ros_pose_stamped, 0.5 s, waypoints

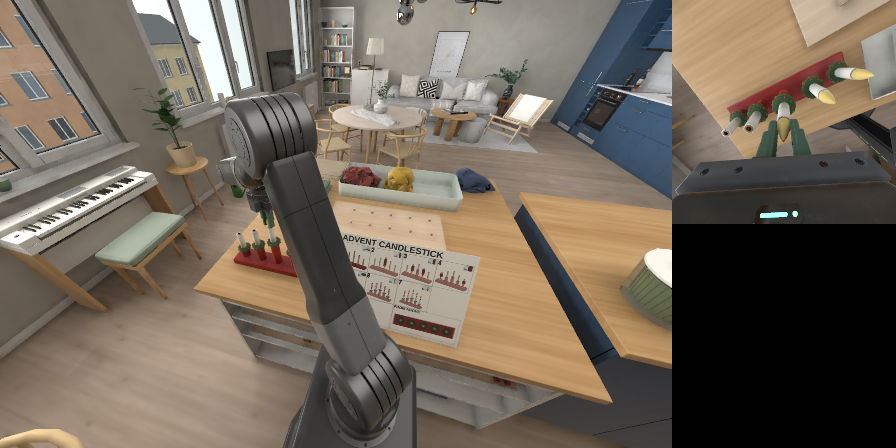R 445 411 243, 0 1 -100, -36 -93 -1, 18. Base. Head 15 40. Camera -87 25 755, 74 19 -64, 25 -97 0
pose: {position: {x: 0.4449, y: 0.4106, z: 0.2432}, orientation: {x: -0.983, y: 0.183, z: 0.001, w: 0.003}}
gripper: {position: 0.0175}
base: {forward: 0.0000, left: 0.0000, turn_left: 0.000}
head: {pan: 0.256, tilt: 0.700}

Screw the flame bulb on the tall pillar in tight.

pose: {position: {x: 0.4458, y: 0.4084, z: 0.2423}, orientation: {x: -0.740, y: 0.673, z: -0.001, w: -0.001}}
gripper: {position: 0.0149}
base: {forward: -0.0001, left: -0.0001, turn_left: 0.000}
head: {pan: 0.253, tilt: 0.700}
